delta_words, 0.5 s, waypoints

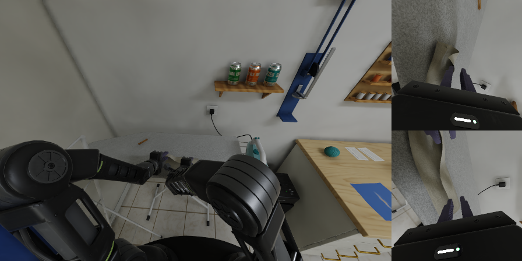R -28 625 460, 17 57 80, 12 -82 56, 22. L -178 618 498, 20 54 82, 9 -84 53, 22. Camera 1560, 0 65 76, 100 0 0

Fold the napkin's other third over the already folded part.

R left 3 up 18 near 13 tipnear 12 ccw 1 tipleft 3 open 5 L left 8 up 8 near 12 tipnear 15 tipleft 4 open 5
